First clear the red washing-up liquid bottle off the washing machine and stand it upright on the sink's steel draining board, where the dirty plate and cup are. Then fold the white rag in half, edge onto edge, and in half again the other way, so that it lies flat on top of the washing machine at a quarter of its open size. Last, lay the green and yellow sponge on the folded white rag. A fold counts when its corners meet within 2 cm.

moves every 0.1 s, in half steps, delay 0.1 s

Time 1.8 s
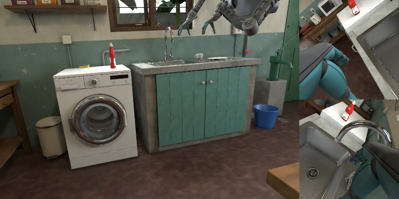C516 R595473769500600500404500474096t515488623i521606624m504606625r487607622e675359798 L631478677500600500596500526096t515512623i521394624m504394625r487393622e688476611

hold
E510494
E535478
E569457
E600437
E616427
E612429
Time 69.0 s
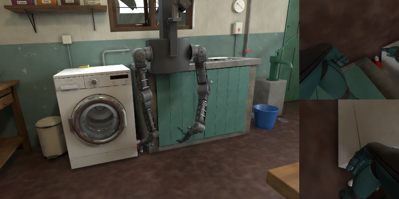C516 R476732624506594533403498525045t515517624i521577625m504577625r488577622e484600612 L551689610435506576512402518096t515512623i521394624m504394625r487393622e612599637

hold
hold
hold
R503500494
hold
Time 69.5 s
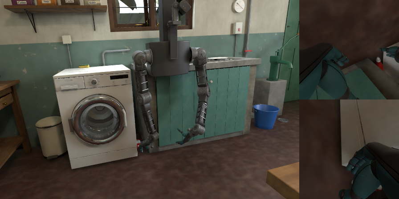C516 R476734624506594533403497525045t515517624i521577625m504577625r488577622e483601613 L551691610435506576512402518096t515512623i521394624m504394625r487393622e613601637

R498502502 L500502502
R498504504e500504500 L500506504
R500506500e498506504 L500508500
hold
R500502500
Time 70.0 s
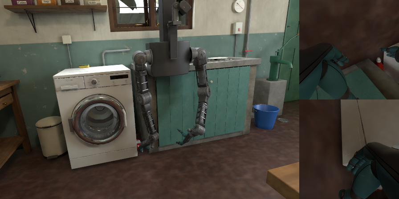C516 R475735624506594533403497525045t515517624i521577625m504577625r488577622e483602613 L551692610435506576512402518096t515512623i521394624m504394625r487393622e613601637

hold
hold
hold
R500502500e498502504 L500502502
R500506500e498506504 L500506500
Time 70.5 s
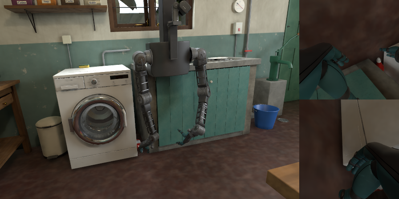C516 R475735624506594533403497525045t515517624i521577625m504577625r488577622e483602613 L551692610435506576512402518096t515512623i521394624m504394625r487393622e613602637

R500506500 L500508500
L500504500
hold
hold
hold
hold
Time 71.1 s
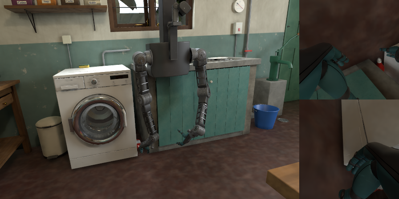C516 R475736624506594533403497525045t515517624i521577625m504577625r488577622e483603613 L551693610435506576512402518096t515512623i521394624m504394625r487393622e613602637

R500502500e496502504
R500506500e496506504 L500504500
R498508502e498508504 L500508500
hold
hold
hold
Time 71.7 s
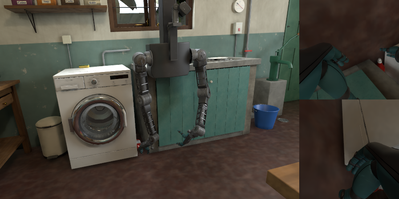C516 R475737624506594533403497525045t515517624i521577625m504577625r488577622e483604613 L551694610435506576512402518096t515512623i521394624m504394625r487393622e613604637

R502500498
hold
hold
R500504500e498504500 L500504500
R498508500e498506500 L500506500
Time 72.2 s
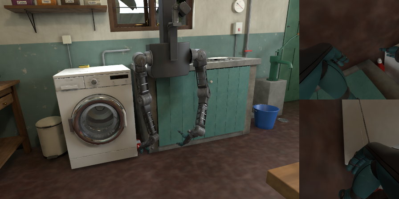C516 R476737624506594533403497525045t515517624i521577625m504577625r488577622e483604613 L551694610435506576512402518096t515512623i521394624m504394625r487393622e613604637

R498506500 L500506500
hold
hold
hold
hold
R500502500e500502502 L500502500
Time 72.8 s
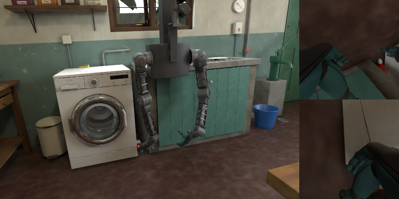C516 R475738624506594533403497525045t515517624i521577625m504577625r488577622e483605613 L551695610435506576512402518096t515512623i521394624m504394625r487393622e613604637

R500506500e500506502 L500506500
R500508502 L500506500
R500504500
L500500500
hold
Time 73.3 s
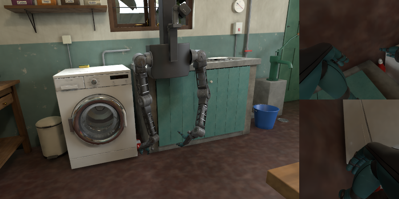C516 R476739624506594533403497525045t515517624i521577625m504577625r488577622e484606612 L551696610435506576512402518096t515512623i521394624m504394625r487393622e613605637

hold
Re493502507
R500504500e493504507 L500504500
R500508502e498508504 L500508500
hold
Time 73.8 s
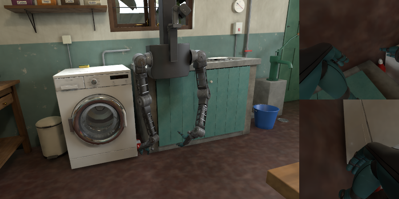C516 R475740624506594533403497525045t515517624i521577625m504577625r488577622e483607613 L551697610435506576512402518096t515512623i521394624m504394625r487393622e613606637

hold
hold
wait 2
R500508500e500506500 L500508500e498506498
R500522500e500522500 L500522500e498522498
R502536498e498536502 L500536500e500536500
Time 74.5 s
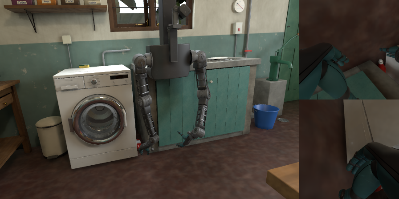C516 R475741624506594533403497525045t515517624i521577625m504577625r488577622e483609613 L551698610435506576512402518096t515512623i521394624m504394625r487393622e612608637

R502542500e498542504 L500540500e500542500
R500538500e498538504 L500536500e502538500
R500522502e498522502 L500520500
hold
hold
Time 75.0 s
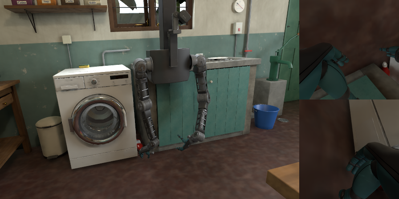C516 R476749624506594533403497525045t515517624i521577625m504577625r488577622e483616613 L551706610435506576512402518096t515512623i521394624m504394625r487393622e613616637

L500502500
hold
Rt500496500i500497500m500497500r500497500
Ri500496500r499492502
Rr499485496
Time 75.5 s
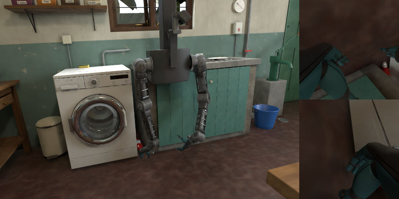C516 R476749624506594533403497525045t515515624i521575625m504575625r487575622e483616613 L551706610435506576512402518096t515512623i521394624m504394625r487393622e613615637

Rr500485496
Rr501486495
Rr502487494
Rr502487493
Rr501488492
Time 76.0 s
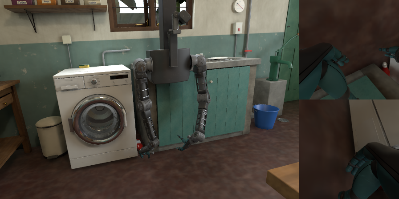C516 R476749624506594533403497525045t515513624i521573625m504574625r488552615e483616613 L551706610435506576512402518096t515512623i521394624m504394625r487393622e613615637

Rr501489492
Rr502489491
Rr502490490
Rr501491490
Rr501492489
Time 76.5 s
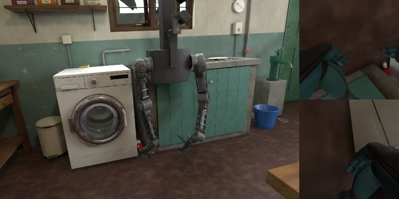C516 R476749624506594533403497525045t515513624i521573625m504574625r491534600e483616613 L551706610435506576512402518096t515512623i521394624m504394625r487393622e613615637

Rr501493489
R497500510502496498500r501494489
R494500526506488495500r501496490
R491498535509484493500r500498492
R491498537511482491500r500500494
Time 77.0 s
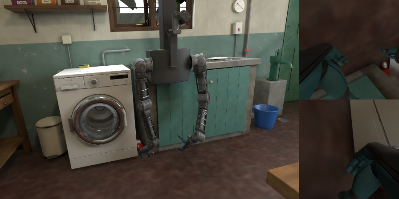C516 R475749627506593536402499520045t515513624i521573625m504574625r492524583e482616616 L551706610435506576512402518096t515512623i521394624m504394625r487393622e613615637

R491498539511484491500r500501495
R493498536509484493500r500501495
R495498536509484493500r500501496
R495498538511482493500r500502496
R495498530508488495500r500502496
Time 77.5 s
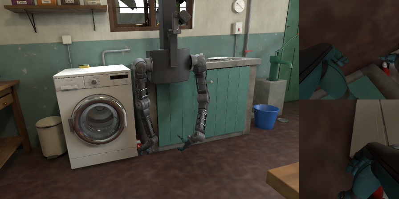C516 R473748637507589545400505505045t515513624i521573625m504574625r492525574e479615621 L551706610435506576512402518096t515512623i521394624m504394625r487393622e613615637

R499498514r499502496
R500500502500498498500r499502496
R500500498r499502496
R500500498500500500500r500502496
Rr500503497
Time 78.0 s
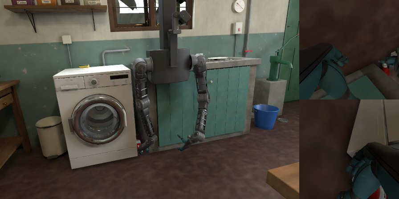C516 R473748640506588547400507500045t515513624i521573625m504574625r491529567e479615622 L551706610435506576512402518096t515512623i521394624m504394625r487393622e613615637

R495500508r500503497
R488500519r500503497
R483500529r500503497
R485500531r499503497
R492500523r499503497
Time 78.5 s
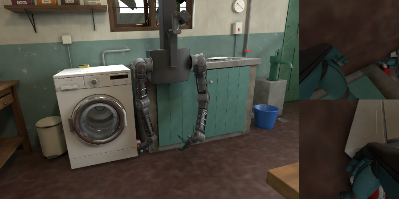C516 R470748644506588547400507501045t515513624i521573625m504574625r491534562e478615623 L551706610435506576512402518096t515512623i521394624m504394625r487393622e613615637

R495500514m500501501r499503497
R503500506m499501502r500502498
R512500505
R521500508m499500500
R523500508m500499499
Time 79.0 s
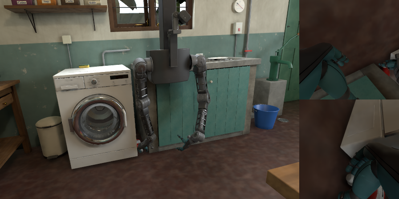C516 R471748647506588547400507501046t515513624i521573625m504575626r490537559e480615623 L551706610435506576512402518096t515512623i521394624m504394625r487393622e613615637

R517500508m501498498
Rm501497497
R492500501m501497497
R482502502t499499500m501497499
R477500510m500499501
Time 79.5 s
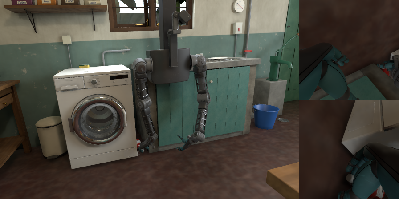C516 R472748648506588547400507501044t515514624i521573625m505572623r490537559e481615623 L551706610435506576512402518096t515512623i521394624m504394625r487393622e613615637

R483500517m499502502
R485498529m498505503
R487498533m497506503
R491498529m497508503
Rm498508502
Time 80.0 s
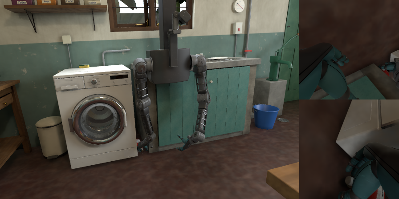C516 R469748653506588547400507501045t514513624i521573625m503574626r490537559e480614624 L551706609435506576512402518096t515512623i521394624m504394625r487393622e613615637

Rm500506501
Rm502501500
Rm504496498
Rm503494497
Rm501492498
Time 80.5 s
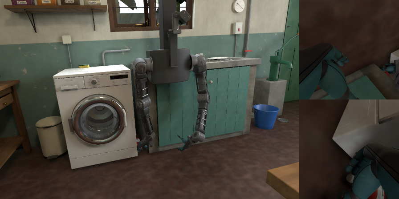C516 R468748654506588547400507501047t514513624i521573625m505576626r490537559e481614624 L551706610435506576512402518096t515512623i521394624m504394625r487393622e613615637

Rm498493502
Rm498493502
Rm498492501
Rm499492501
Rm500492501
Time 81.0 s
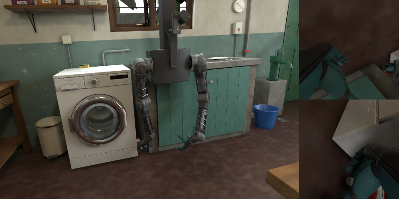C516 R468748654506588547400507501041t514513624i521573625m503565627r490537559e481614624 L551706610435506576512402518096t515512623i521394624m504394625r487393622e613615637

Rm501491499
Rm501489497
hold
Rm501494498
hold
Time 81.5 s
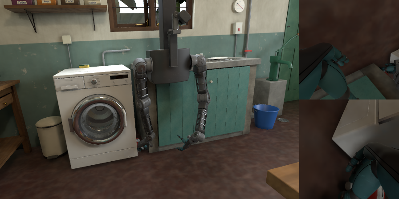C516 R468748654506588547400507501035t514513624i521573625m504553626r490537559e481614624 L551706610435506576512402518096t515512623i521394624m504394625r487393622e613615637

Rm500497499
hold
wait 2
R504502500
hold
hold
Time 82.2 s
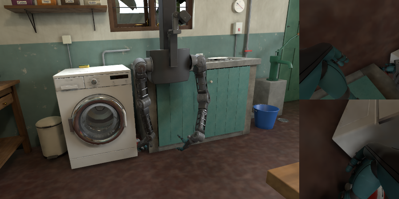C516 R468748654506588547400507501034t514513624i521573625m504551625r490537559e482615623 L551706610435506576512402518096t515512623i521394624m504394625r487393622e613615637

R502500502
hold
Rt501507500i500504500m500495498
Rm500508500
Rm501508500
Rm501508500
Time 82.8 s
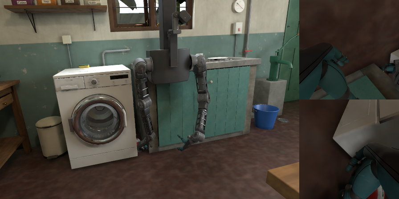C516 R469748654507588548400507501031t515519624i521576625m504553624r490537559e482615623 L551706610435506576512402518096t515512623i521394624m504394625r487393622e613615637

Rm500508499
Rm500509500
Rm499510501
Rm500511501
Rm500511501
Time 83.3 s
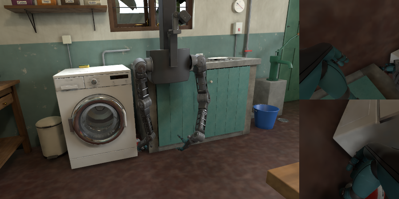C516 R469748654507588548400507501037t515520624i521577625m504568625r490537559e482615623 L551706610435506576512402518096t515512623i521394624m504394625r487393622e613615637

Rm500511500
Rm500510500
hold
hold
hold
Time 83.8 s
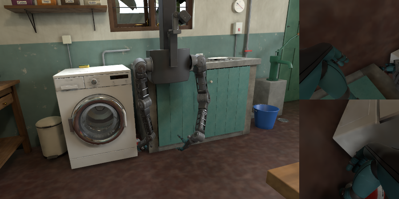C516 R469748654507588548400507501045t515520624i521577625m504582625r490537559e482615623 L551706610435506576512402518096t515512623i521394624m504394625r487393622e613615637

Rm499502501
Rm499503501
R498498500
hold
Rm500499499
Rm501498499
Rm501497498
R500500498m501498499
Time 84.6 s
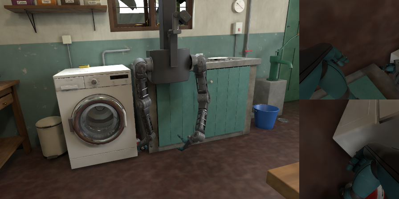C516 R469748654506588548400507501044t515520624i521577625m504582625r490537559e481615624 L551706610435506576512402518096t515512623i521394624m504394625r487393622e613615637

R507500493m501500500
R513498487500498498500m501503501
R513498489503496494500m500502501
R509500493507494491500
R504502496509490487500m499500500e476498504
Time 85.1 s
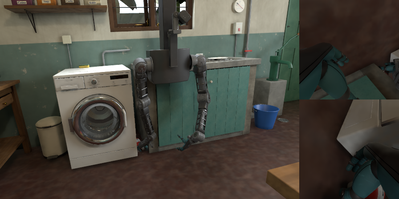C516 R471748652508586550401510499045t515520624i521577625m505583625r490537559e479614626 L551706610435506576512402518096t515512623i521394624m504394625r487393622e613615637

R502502496510488483500
R502502500512488483500
R502502500512490483500
R504502498512490483500
R502502498510490483500
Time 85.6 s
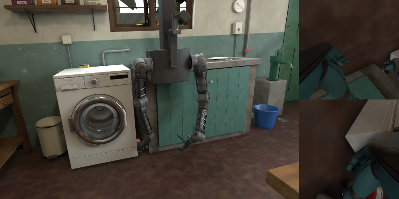C516 R472748652515579559404525490045t515520624i521577625m504583625r490537559e473614627 L551706610435506576512402518096t515512623i521394624m504394625r487393622e613616637

R502502498510488483500
R502502500509490485500
R500502504509492489500
R495502510507494493500
R492500517
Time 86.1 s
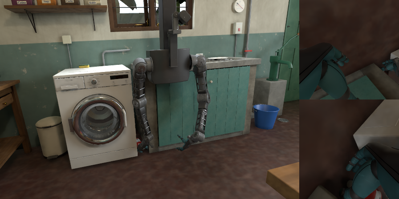C516 R472748653519573566408537485045t515520624i521577625m504583625r490537559e472614626 L551706610435506576512402518096t515512623i521394624m504394625r487393622e613616637

R490500525500500498500
R485500529
R485500529
R490502525
R492502521
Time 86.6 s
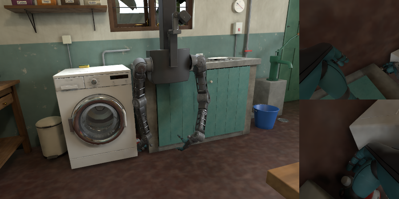C516 R469748660520572566409538485045t515520624i521577625m504583625r490537559e472613627 L551706610435506576512402518096t515512623i521394624m504394625r487393622e613616637

R497502512
R498500504
hold
hold
Rt501510500i500491500
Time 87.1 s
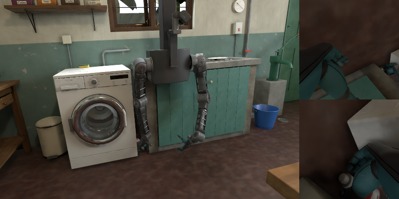C516 R469748661520572566409538485045t515520624i521577625m504582625r490537559e473614627 L551706610435506576512402518096t515512623i521394624m504394625r487393622e613616637

Rt502519500i502492501m500501501
Rt502519499i501492500
Rt502518498i500490499m500501500
Rt502524494i500489499
Rt502528490
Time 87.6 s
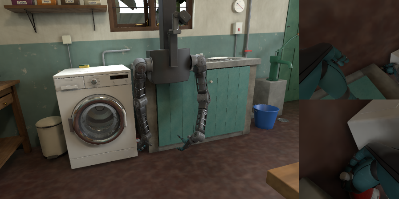C516 R469748661520572566409538485024t517538625i523570627m504583626r490537559e473614627 L551706610435506576512402518096t515512623i521394624m504394625r487393622e613616637

Rt502529489i499487498m500499500
Rt502521490
Rt501515493
Rt500508496
hold
hold
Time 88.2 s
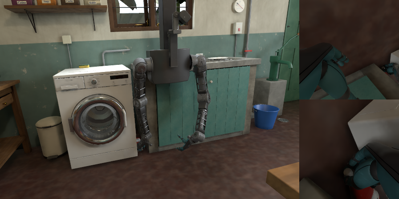C516 R469748661520572566409538485016t515546623i523570628m504583626r490537559e473614627 L551706609435506576512402518096t515512623i521394624m504394625r487393622e613616637

R498500502t499500499
R498498498t499500498
R501500494t499501498
R501500490t500504497m500501499
R504500482t501510495m500502499
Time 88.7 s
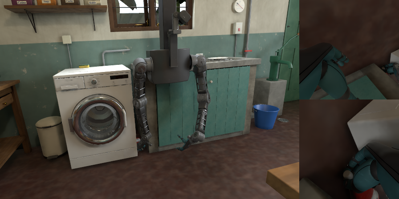C516 R469748661520572566409538485018t514541623i523565627m504582626r490537559e473614627 L551706610435506576512402518096t515512623i521394624m504394625r487393622e613616637

R504500478t502513495i499491498m500503499
R504500478
R504498480
R502498478
R502498480
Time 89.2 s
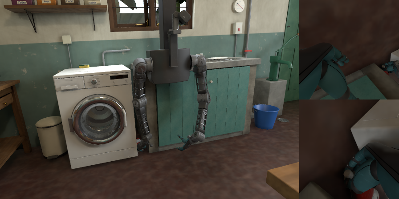C516 R471748656520572566409538485017t514544622i523567627m504584624r490537559e471613627 L551706610435506576512402518096t515512623i521394624m504394625r487393622e613616637

R502500476
R502500476m500499502
R502500476m500498502
R502500480m500498502
R503500488
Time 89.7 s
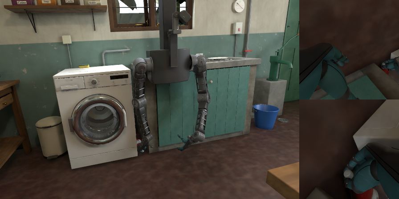C516 R471748651520572566409538485016t514544622i523567627m504582626r490537559e471614626 L551706610435506576512402518096t515512623i521394624m504394625r487393622e613616637

Rm500501499
Rm500502497
hold
hold
R499498486
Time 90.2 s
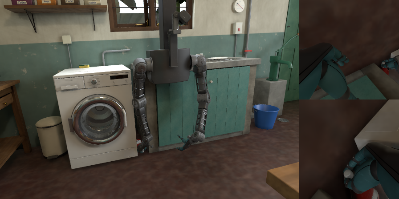C516 R472748651520572566409538485016t514544622i523567627m504583624r490537559e471614626 L551706610435506576512402518096t515512623i521394624m504394625r487393622e613616637

R502500474
R505500466m500501502
R505500462m500501503
R505498462
R505498466
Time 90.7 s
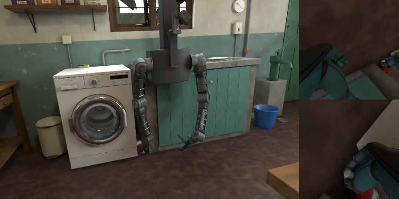C516 R473748645520572566409538485016t514544622i523567627m504583627r490537559e470614624 L551706610435506576512402518096t515512623i521394624m504394625r487393622e613616637

R506498472m501501500
R508500473m501501498
R511500469
R511500467m499500498
R509500467
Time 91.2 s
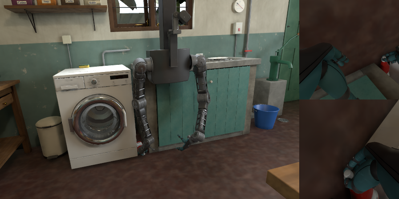C516 R475748638520572566409538485016t514544622i523567627m505583625r490537559e471615621 L551706610435506576512402518096t515512623i521394624m504394625r487393622e613616637

R507502468m499500500
R506500472
R509500471
R509500471
R509500469
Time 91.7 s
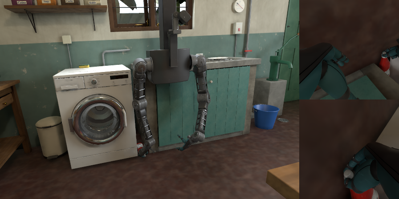C516 R477748630520572566409538485016t514544622i523567627m504583625r490537559e473616617 L551706610435506576512402518096t515512623i521394624m504394625r487393622e613616637

R507498470498500500500
R505500470496500500500
R502498472496502500500
R504498472496502500500
R505496470494502499500
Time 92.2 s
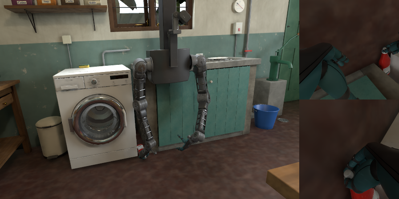C516 R479748623520574565409538485016t514544622i523567627m504583625r490537559e473616615 L551706610435506576512402518096t515512623i521394624m504394625r487393622e613616637

R505498468
R505498468496502498500
R505498470496502498500
R505498470494502499500
R503500468494502499500
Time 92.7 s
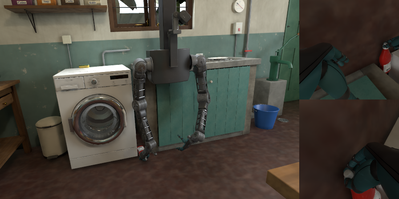C516 R480748615522576561409538486017t514544622i523567627m504583625r490537559e472616614 L551706610435506576512402518096t515512623i521394624m504394625r487393622e613616637

R505500468
R505500468496500500500
R505500468494500499500
R505500468494502499500
R505498470496502498500
